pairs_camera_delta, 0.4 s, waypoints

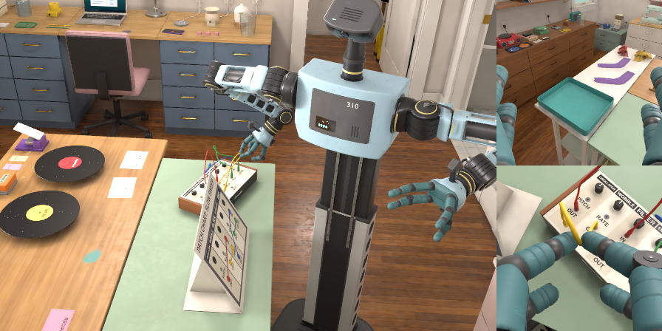R -11 -36 2165, -66 72 20, -33 -52 79, 1, tips 19 -8 131, 19 9 131, -19 24 109, -19 -24 109. L 367 107 1219, -82 42 -40, -57 -46 68, 112, tips 19 66 131, 19 -66 131, -19 -66 131, -19 66 131. Base. Camera 1374, 2 -84 -54

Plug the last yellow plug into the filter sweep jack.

R: position x=+22 y=+3 z=+13 rotation rx=-0.3 ry=-7.7 rz=-3.9 grip=-1 thumb thumb_x=+0 thumb_y=+3 thumb_z=-1 index index_x=+0 index_y=-5 index_z=-2 middle middle_x=+0 middle_y=+0 middle_z=+0 ring ring_x=+0 ring_y=+0 ring_z=+0 | L: position x=+1 y=+1 z=+0 rotation rx=+0.1 ry=-0.1 rz=+0.1 | base forward=+0 left=+0 turn_left=+0.0
